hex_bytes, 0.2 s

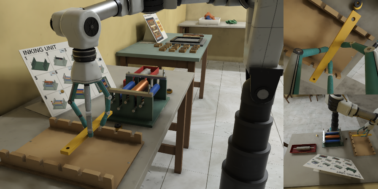R -152 356 641, 0 100 0, 95 0 -32, 46, tips 0 -13 198, 33 18 200, -34 18 200. Camera 457, 0 37 93, 100 0 0

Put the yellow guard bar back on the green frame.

85A81C775800800800D16800800800800800800800800800
